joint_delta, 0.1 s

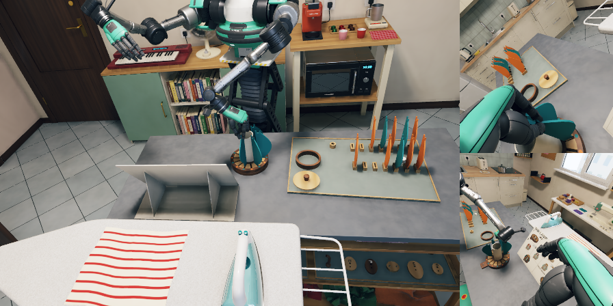R joints 81 26 -21 54 82 -113 -18, 533 -213 1339, -34 26 -90, 59 81 1, 96, tips 15 -12 123, 21 106 124, 4 106 125, -13 107 122, -28 104 102. L joints 93 15 -124 70 -95 96 -23, 504 186 981, 2 7 -100, 19 -98 -6, 0, tips 15 -38 125, 16 -53 126, 7 -44 67, -10 -41 59, -22 -41 54. Torso joints 407. Base. Camera 1414 710 1764, -65 -42 -63, -45 88 -13

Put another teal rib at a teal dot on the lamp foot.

Rt500500500i500500500m500500500r500500500 L501501500500500500499501t501493498i501507497m500500500r500500500l500500500 B500500500
